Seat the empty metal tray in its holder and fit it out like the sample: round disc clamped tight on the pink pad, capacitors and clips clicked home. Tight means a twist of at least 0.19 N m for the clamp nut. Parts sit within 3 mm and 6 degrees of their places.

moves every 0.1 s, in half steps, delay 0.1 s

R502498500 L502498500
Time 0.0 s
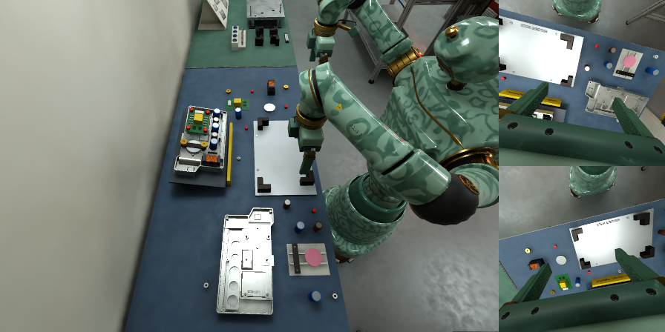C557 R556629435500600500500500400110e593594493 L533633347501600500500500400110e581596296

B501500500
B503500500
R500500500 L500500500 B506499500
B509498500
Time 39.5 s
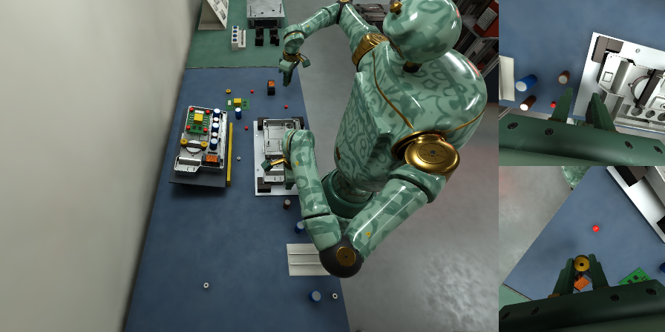C557 R541681484500600501446501416024e598624530 L531682348500600501500499600032e549642282

R477496396498474500500e396474471 L518500397498500499504
R479496396498474500500 L519500399
R485498397498476499500 L519500399
R495498394498476499500 L519500399500500500500
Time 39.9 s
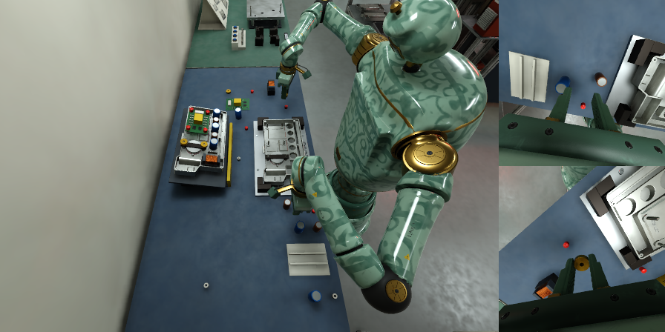C557 R537681461500600501464501407024e575619524 L535682326500600500500500600036e568640266

R501498393498474500500 L519500399500500500504
R503496394498474500500 L517500399
R503498394498474500500 L517498401
R499498393498474500500 L519498399
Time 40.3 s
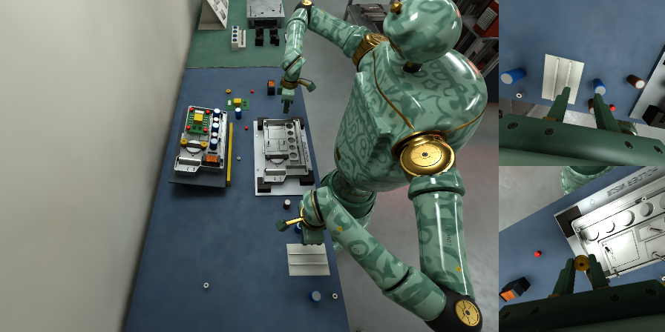C557 R537680438500600501483501402024e554617510 L539682304500600500499500600040e590632256

R497496394498476500500 L519500399498500500504
R495496394498474500500 L519498401
R493498395498474500500 L517500401
R491498395498474500500 L516508406
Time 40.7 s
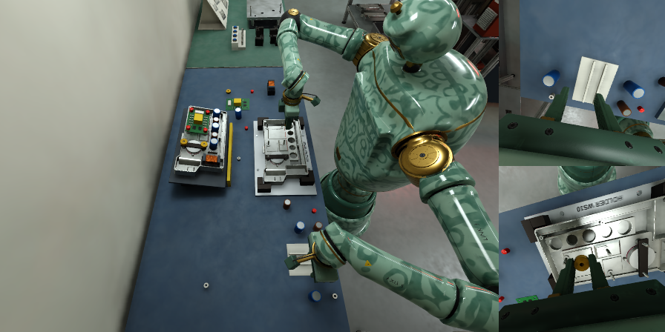C557 R535679415500600501502501400024e538616489 L543682282500600500499500600044e607618254

R491498395498474500500 L517516416
R490498400498474500500 L512530446
R491502410498476500500 L507538476500500500503
R493518438498484500500 L502524493
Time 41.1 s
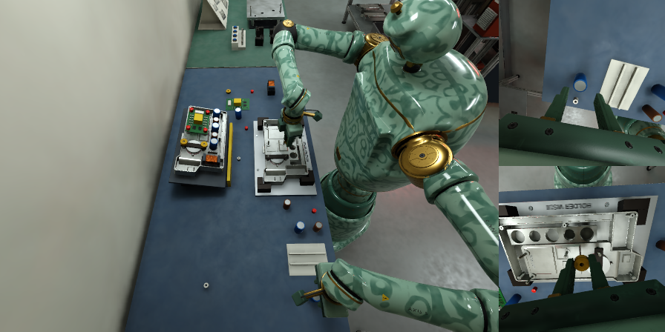C557 R533679393500600501521501402024e531615466 L545687267500600500499500600044e614613255

R496532466 L500506500
R499522488
R501508498498500500500
R500500500
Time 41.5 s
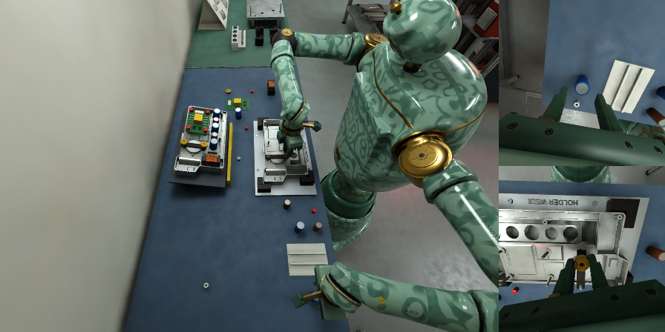C557 R533684387500600501526501403024e529618457 L545689267500600500499500600047e614613254

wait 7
R500500500 L500500502
R500504502
R500506502
R500508502
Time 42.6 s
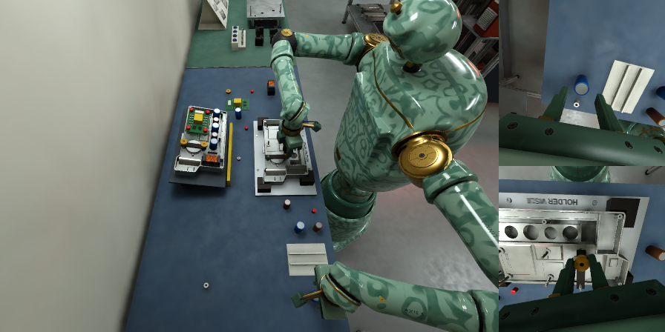C557 R533684387500600500526500403024e529618457 L545689267500600500499500600047e614613254

R502510500
R502510500
R502510500
R500508502
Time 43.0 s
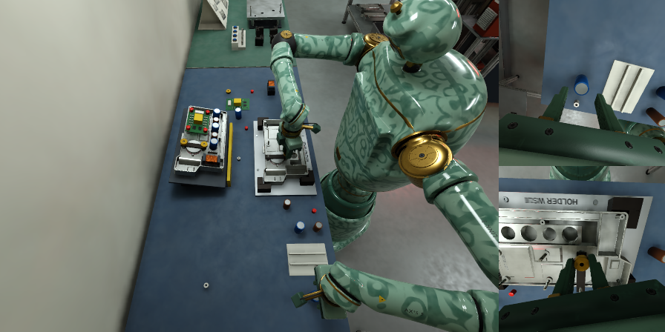C557 R533687387500600500526500403024e529619457 L545689267500600500499500600047e614613254

R500504502
hold
hold
R500502500500546500500 L500498500
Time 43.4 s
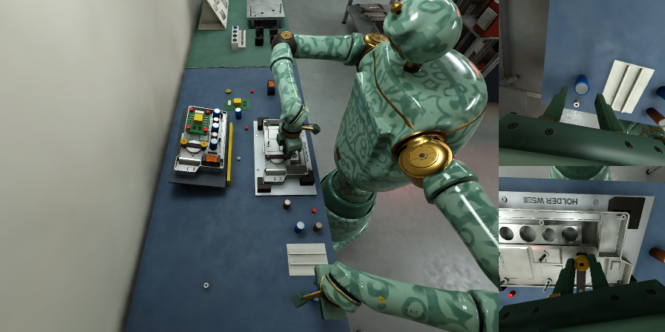C557 R533687387500600500526500403024e529620457 L545689267500600500499500600047e614613254

R500502500500594500500
R502502500500612500500e499536506
R502502500500612500500
R502502500500612500500
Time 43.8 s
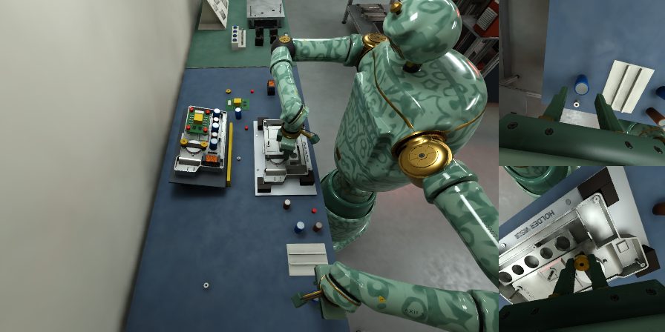C557 R533687387500600500461500408023e529624458 L545689267500600500499500600047e614613254

R502502500502614500500
R502502500502614500500e502538501
R502502500500612500500
R502502500500612498500
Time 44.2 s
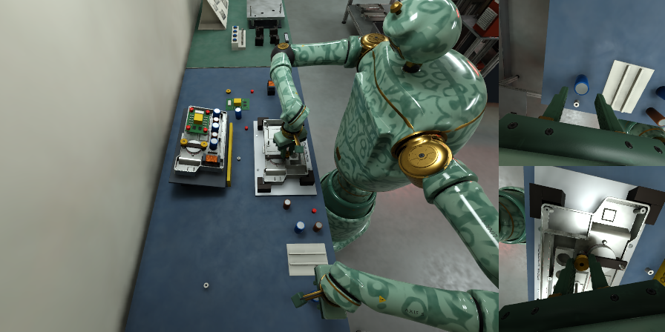C557 R533687387499600500405499469023e529631458 L545689267500600500499500600047e614613254

R501502498500612498500
R501502498502612500500e507540496
R501502498502614500500
R501502498500614498500
